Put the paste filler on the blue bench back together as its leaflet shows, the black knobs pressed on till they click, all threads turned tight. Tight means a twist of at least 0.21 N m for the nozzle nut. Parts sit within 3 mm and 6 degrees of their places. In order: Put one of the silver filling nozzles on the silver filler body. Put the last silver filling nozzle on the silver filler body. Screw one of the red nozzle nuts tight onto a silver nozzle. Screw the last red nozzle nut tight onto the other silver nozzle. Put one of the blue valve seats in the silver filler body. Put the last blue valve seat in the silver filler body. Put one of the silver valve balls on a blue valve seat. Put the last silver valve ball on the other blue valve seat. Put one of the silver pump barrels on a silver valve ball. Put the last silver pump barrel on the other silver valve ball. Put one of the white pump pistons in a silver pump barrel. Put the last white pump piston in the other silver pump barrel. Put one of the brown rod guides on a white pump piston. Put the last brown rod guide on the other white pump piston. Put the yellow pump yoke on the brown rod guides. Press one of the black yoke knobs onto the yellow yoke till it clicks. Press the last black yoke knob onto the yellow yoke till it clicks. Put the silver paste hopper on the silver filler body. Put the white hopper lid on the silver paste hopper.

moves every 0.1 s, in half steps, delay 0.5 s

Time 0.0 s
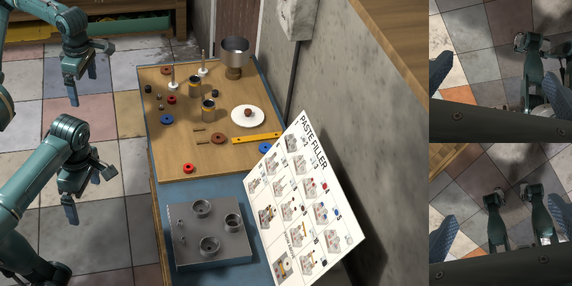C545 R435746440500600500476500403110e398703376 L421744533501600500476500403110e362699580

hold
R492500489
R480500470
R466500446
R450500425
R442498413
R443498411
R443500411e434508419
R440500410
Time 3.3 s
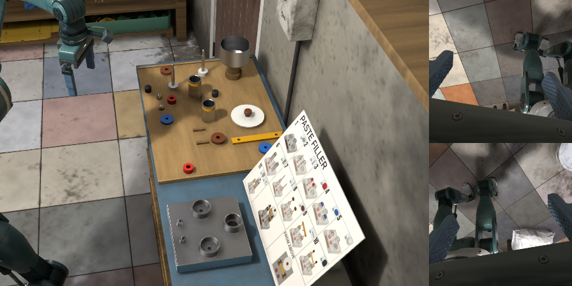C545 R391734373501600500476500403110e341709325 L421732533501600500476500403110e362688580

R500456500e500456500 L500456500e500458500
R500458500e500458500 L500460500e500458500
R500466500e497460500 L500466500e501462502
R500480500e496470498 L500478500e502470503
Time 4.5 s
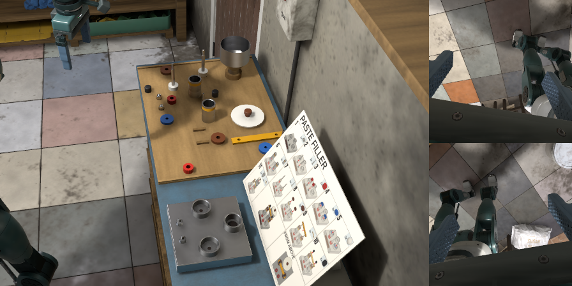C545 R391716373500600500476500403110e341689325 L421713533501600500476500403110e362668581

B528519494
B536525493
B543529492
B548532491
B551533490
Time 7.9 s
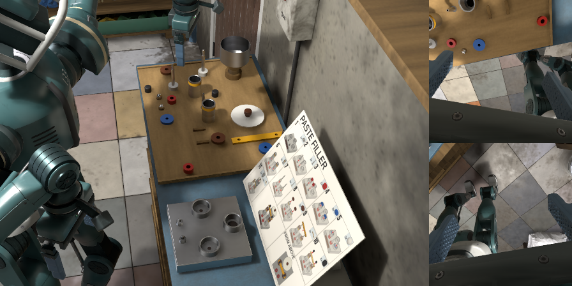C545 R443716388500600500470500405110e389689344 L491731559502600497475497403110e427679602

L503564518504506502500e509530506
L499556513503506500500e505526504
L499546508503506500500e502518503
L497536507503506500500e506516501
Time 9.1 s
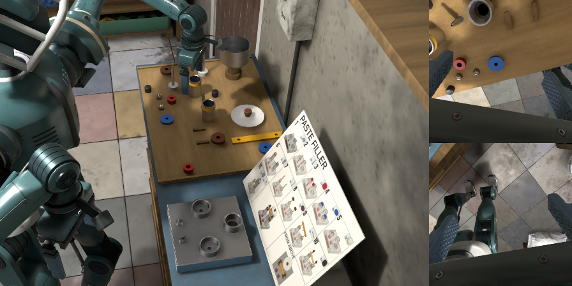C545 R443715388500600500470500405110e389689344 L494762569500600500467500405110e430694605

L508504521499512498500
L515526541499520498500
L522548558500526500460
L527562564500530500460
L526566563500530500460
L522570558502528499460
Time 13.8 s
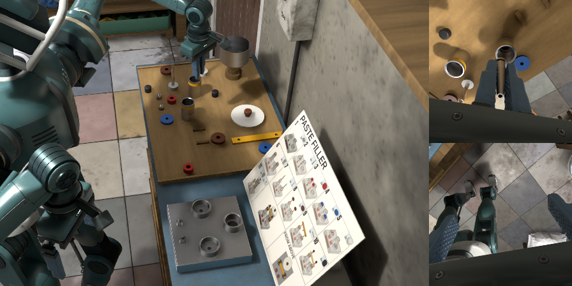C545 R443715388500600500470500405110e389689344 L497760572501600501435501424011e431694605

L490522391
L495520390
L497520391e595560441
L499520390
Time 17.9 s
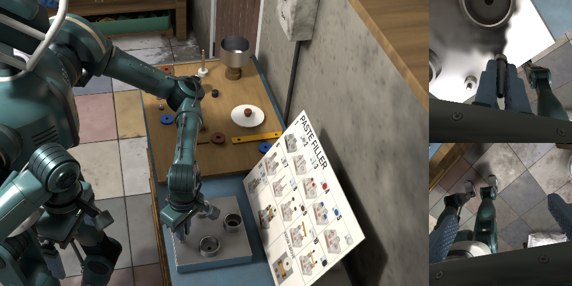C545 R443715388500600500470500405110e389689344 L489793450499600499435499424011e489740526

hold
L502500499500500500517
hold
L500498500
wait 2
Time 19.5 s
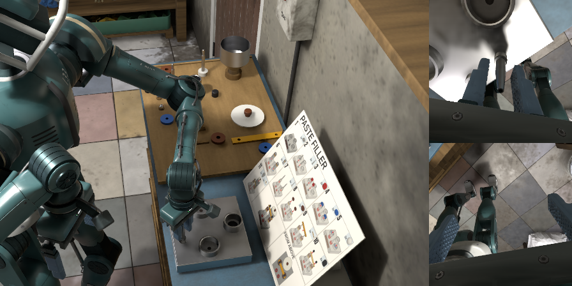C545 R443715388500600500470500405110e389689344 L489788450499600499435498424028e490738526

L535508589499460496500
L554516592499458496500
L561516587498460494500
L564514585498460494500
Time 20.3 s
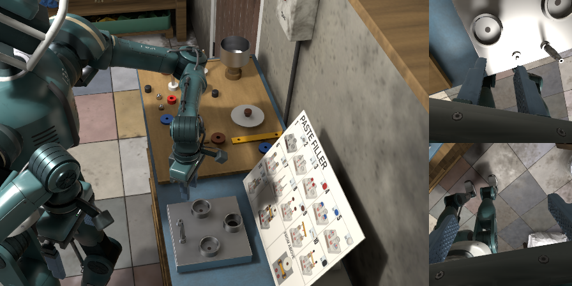C545 R443715388500600500470500405110e389689344 L497776476505600497468499405035e490730552

L564512585503460493500
L564512585503460493500
L565514586503460493500
L565512586503460493500
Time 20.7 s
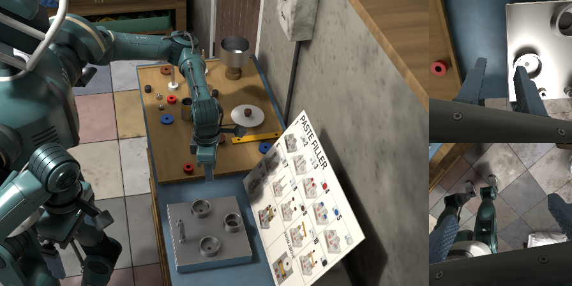C545 R443715388500600500470500405110e389689344 L511778494510600499498499400035e484728567

L567510585503462493500
L570512583503464493500
L572512579504466495500
L577510575502472496500
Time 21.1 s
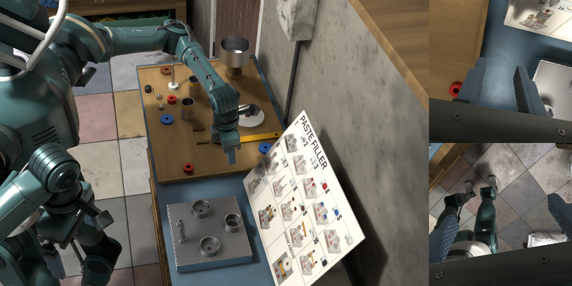C545 R443715388500600500470500405110e389689344 L525781512514599504528500404035e479726575

L579508568502478496500e517494483
L583508561502484496500
L585508552503488498500
L569514537502494499500
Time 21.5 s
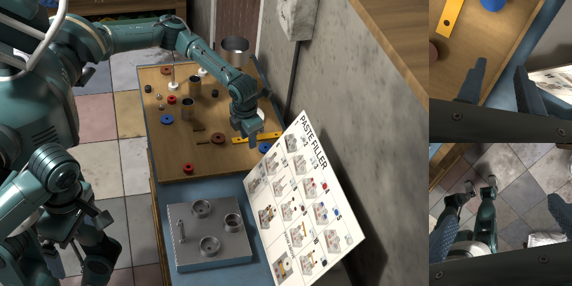C545 R443715388500600500470500405110e389689344 L540784530515598510553500415035e477725577

L544518523500498497500
L521514509
L507504503502500499500
L502500499
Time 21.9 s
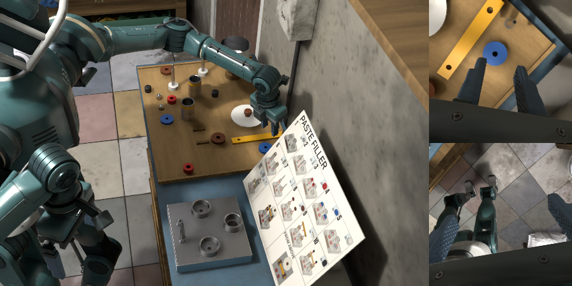C545 R443715388500600500470500405110e389689344 L557786544515598513564500423035e482725571

hold
L500504497
L500516500
L501534502
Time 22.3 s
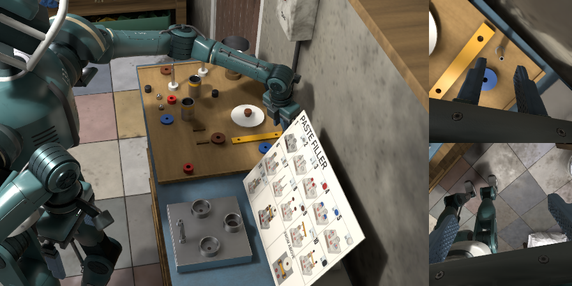C545 R443715388500600500470500405110e389689344 L563789547516598514565500424035e485726567

L505550504
L507558507
L509552509
L507542507
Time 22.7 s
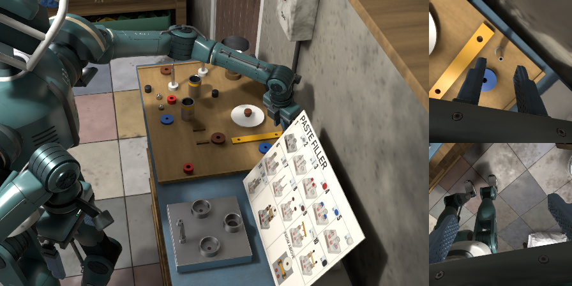C545 R443715388500600500470500405110e389689344 L563790547516598514565500424035e485726566

L504524502
L501508502
hold
hold
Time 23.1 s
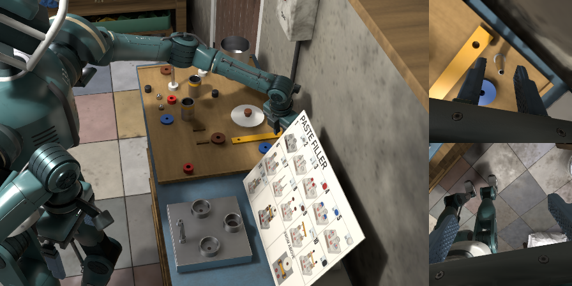C545 R443715388500600500470500405110e389689344 L564801548515598514565500424035e486731562

hold
L499498498500500500465
hold
hold
hold
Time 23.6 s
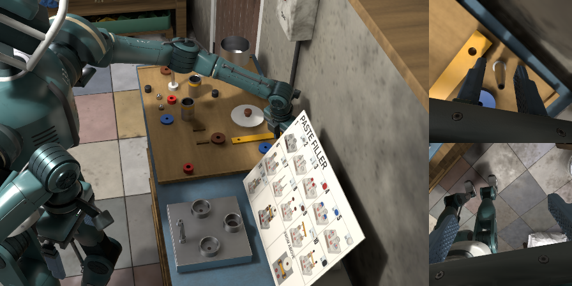C545 R443715388500600500470500405110e389689344 L565804549516598514565500424035e486732560

hold
hold
L500498500
L496480498
L490458493500502500500
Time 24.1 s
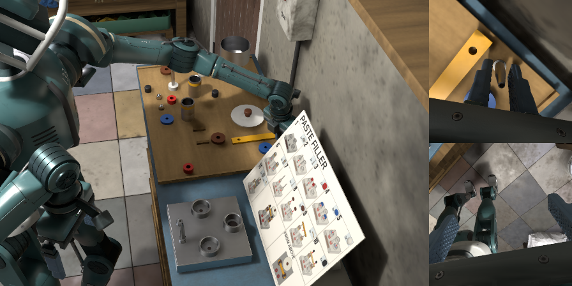C545 R443715388500600500470500405110e389689344 L565804548516598514565500424012e486732560

L467448475500506500500
L443450455498510501500e476478555
L425464444498512501500e473482552
L417478437498512501500e475490540
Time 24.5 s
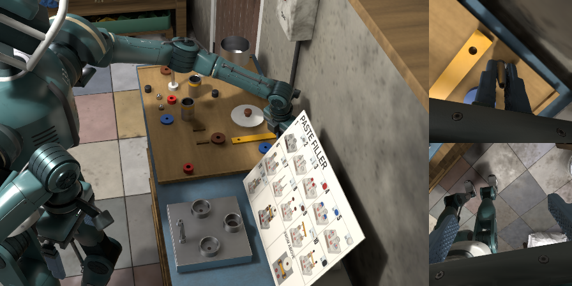C545 R443715388500600500470500405110e389689344 L564803548516598514565500424011e486731561

L413488435500512503500e480496530
L415490433500514503500
L416488432500514503500
L418488431501514502500
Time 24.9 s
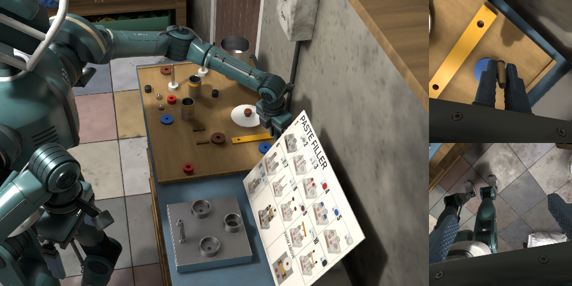C545 R443715388500600500470500405110e389689344 L554792540517598512560500420011e481727572

L420490427501514502500
L425490424498514501500
L428488421498514501500
L430488420501514502500e521512465
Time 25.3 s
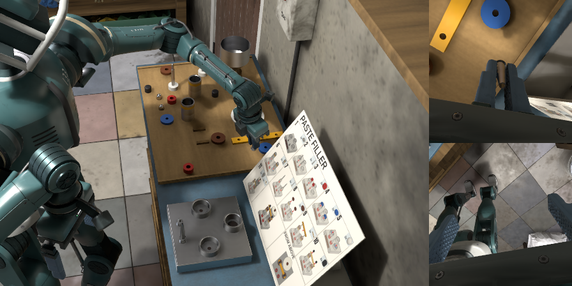C545 R443715388500600500470500405110e389689344 L536789526518598511552500415011e477727577

L430488417501514502500e526512457
L436488415500514500500
L438488414498514501500
L441488412498514501500
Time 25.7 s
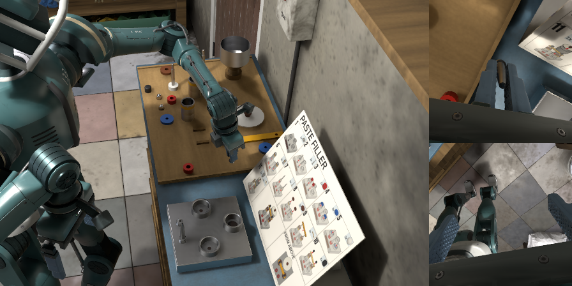C545 R443715388500600500470500405110e389689344 L520786510519598509543500410011e478729574

L443488411500514500500
L443490411500514500500e525516412
L444494409500514500500e521510410
L447504417500514500500e521496413
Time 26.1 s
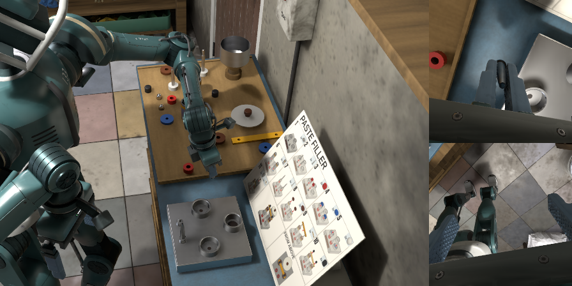C545 R443715388500600500470500405110e389689344 L505784492519598507533500406011e484733563

L462520441500510500500e513496439
L479532468
L491524487498502501500
hold
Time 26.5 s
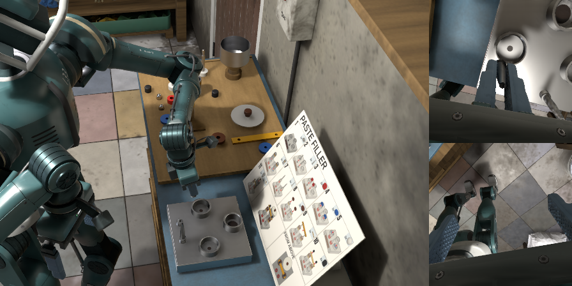C545 R443715388500600500470500405110e389689344 L493782473520598505523500403011e489737545

hold
hold
L500502500
L500508500
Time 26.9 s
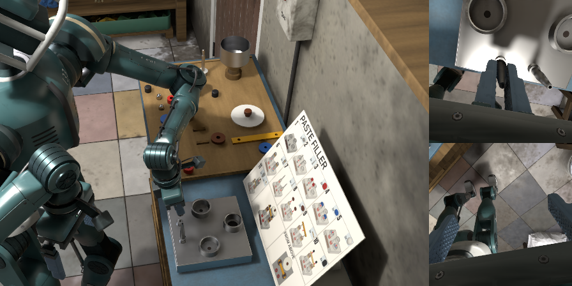C545 R443715388500600500470500405110e389689344 L487787464520598504519500402011e490738536

L502512499
L502512499
L500510500
L500510500
L501512502
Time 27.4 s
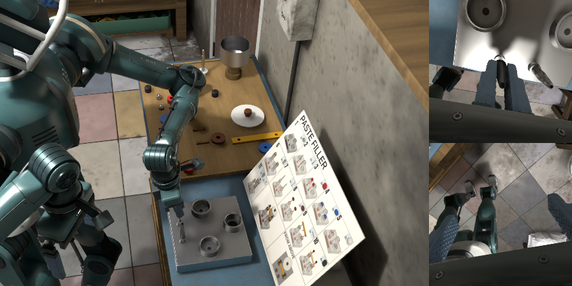C545 R443715388500600500470500405110e389689344 L487787464520598504518500402011e490738536

L500512500
L500512500
L500514500
L500512500
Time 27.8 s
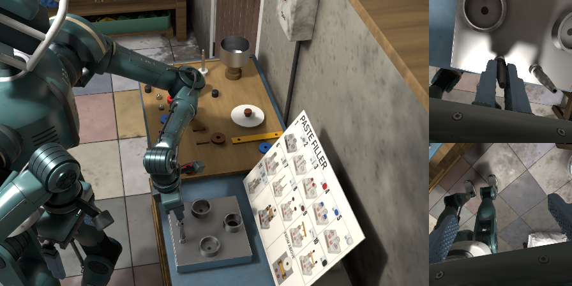C545 R443715388500600500470500405110e389689344 L487790464520598504518500402011e489739536

L501508502
hold
hold
L501506502501500502517
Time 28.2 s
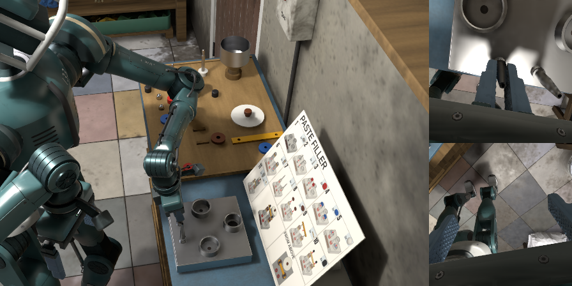C545 R443715388500600500470500405110e389689344 L487792464520598504518500402011e489740536

hold
L500502500
hold
hold
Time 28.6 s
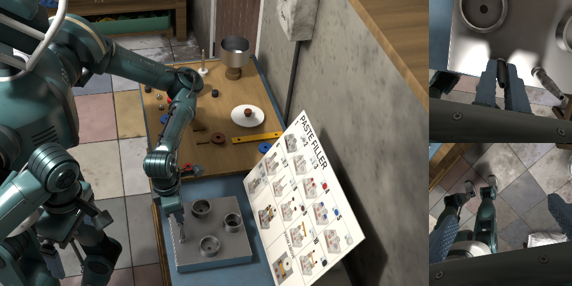C545 R443715388500600500470500405110e389689344 L487793464520598504518500402011e489740536

hold
hold
hold
L500476500
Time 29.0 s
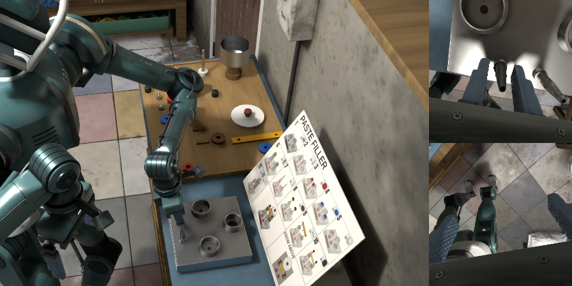C545 R443715388500600500470500405110e389689344 L487793464519598504518500402028e489741536

L500448500
L502420506e517462500
L504402512500498500500e530430503
L505396524e535400517
L507402540500496503500e525396534
L510422565501494504500e509406567
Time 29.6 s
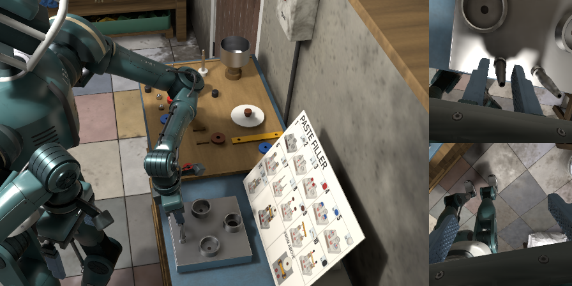C545 R443715388500600500470500405110e389689344 L487788464519598504518500402028e490739536

L513448587501492504520e491428590
L516482600499492506500e471466607
L513508607499492506500e456494616
L507524609499492506500e443502615
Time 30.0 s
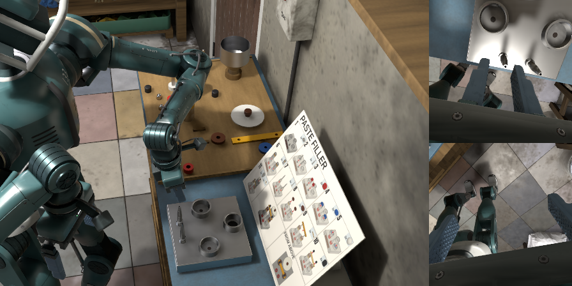C545 R443715388500600500470500405110e389689344 L488767469519598504519500402028e496721540

L501526608499492506500
L499526607499492506500
L494526608498492504500
L490528609498492504500
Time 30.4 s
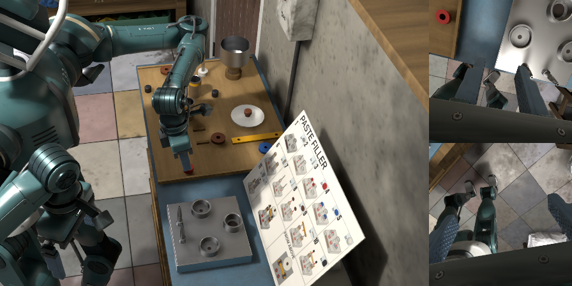C545 R443716388500600500470500405110e389689344 L491761490516599504525500403047e490712562

L487526608501492504500
L486526607501490504500
L482526605499490506500
L480526606498492504500
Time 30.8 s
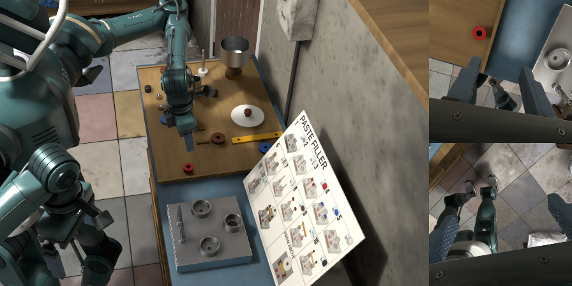C545 R443715388500600500470501405110e389689344 L491767513512599503530500405048e473711585

L480526606498492504500
L479526604498492504500e402470522
L479526604498492504500
L480526606498492504500
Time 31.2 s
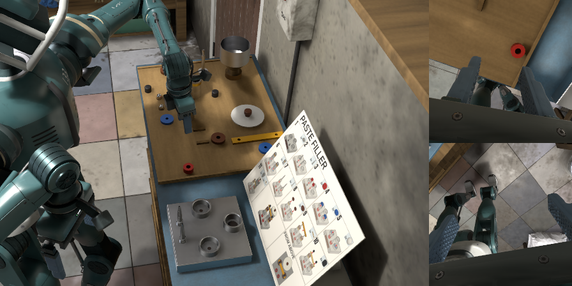C545 R443715388500600500470501405110e389689344 L488773536509600504537500407048e451706601

L479526607499492506500
L479526607498492504500e444480498
L480526606498492504500e456488497
L479526604498492504500e466490497
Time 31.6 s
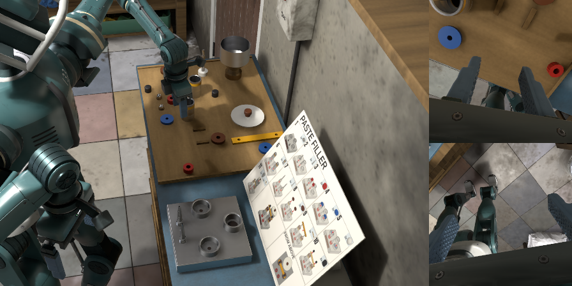C545 R443716388500600500470500405110e389690344 L484779558506600502542500409048e429699606

L480528598498492504500e476494498
L486530577500494503500
L491532549501496502500
L496520522
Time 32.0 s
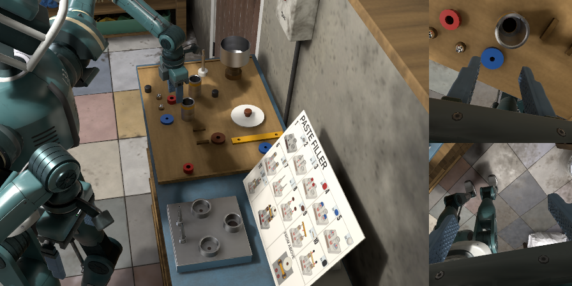C545 R443715388500600500470500405110e389689344 L480784581503600501547499412048e417694606

hold
hold
hold
hold
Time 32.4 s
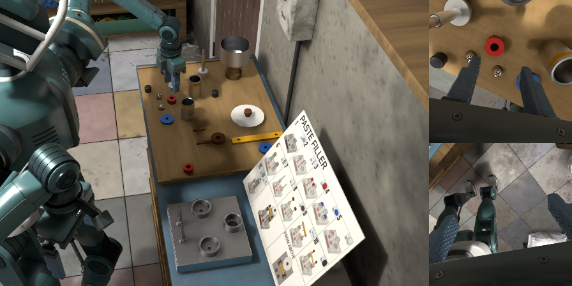C545 R443715388500600500470500405110e389689344 L477791598500600500551500414048e414694606

L500516500
L499532498
L499548498
L500556500
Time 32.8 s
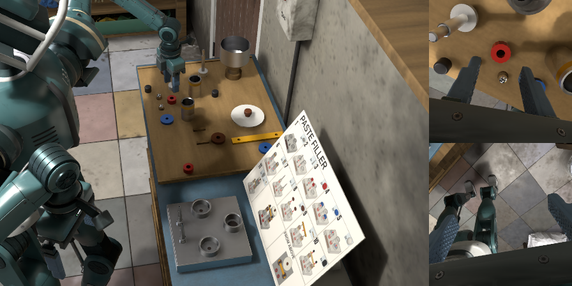C545 R443715388500600500470500405110e389689344 L477791599501600500551500414048e415694606

L498552501
L500540500
L500522500
hold
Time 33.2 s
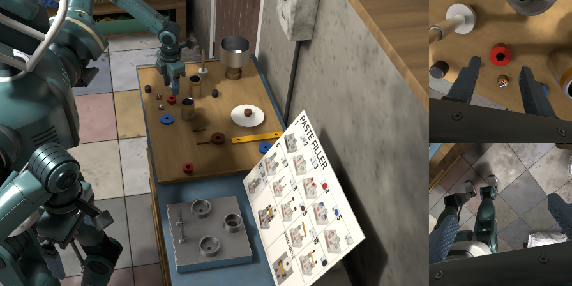C545 R443715388500600500470500405110e389689344 L477798598501600500551500414048e418695606

hold
hold
L500500500500500500460
L500500500500500500460
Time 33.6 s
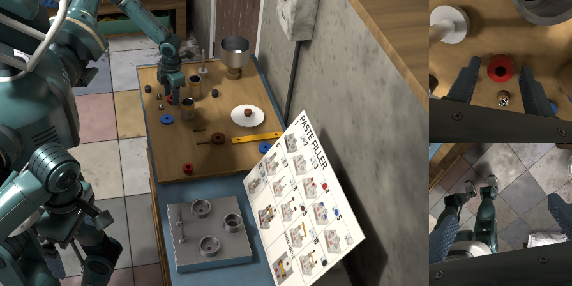C545 R443715388500600500470500405110e389689344 L477806598500600500551500414048e424697606

L500500500500500500460
L500500500500500500465
hold
hold
L500486500
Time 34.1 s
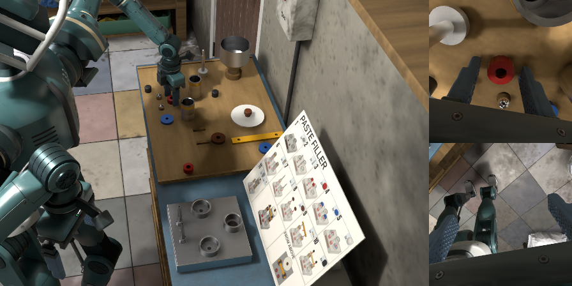C545 R443715388500600500470500405110e389689344 L476806598501600500551500414039e424697606

L500464497
L501440484e460488499
L503420466500498500500e456486497
L508418443e468488496
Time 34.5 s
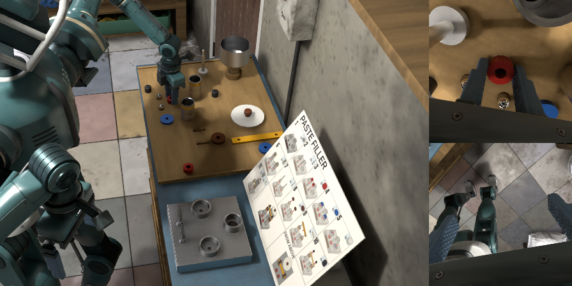C545 R443715388500600500470500405110e389689344 L476806598501600500551500414031e424697606

L507432421498498501500e486494498
L510450404498496501500e510504500
L511468396e530510503
L510480391500496500500e547518503
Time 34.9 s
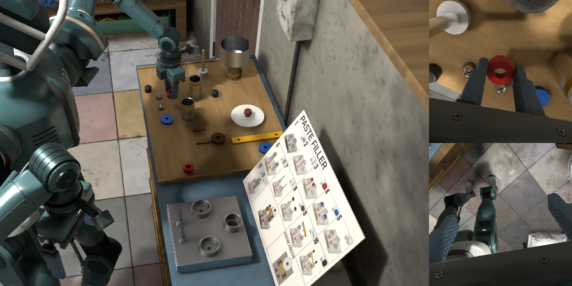C545 R443715388500600500470500405110e389689344 L477795595501600500552500414031e417695606

L510486391500496500500
L512490390500496500500
L510492391
L510492391500496500500
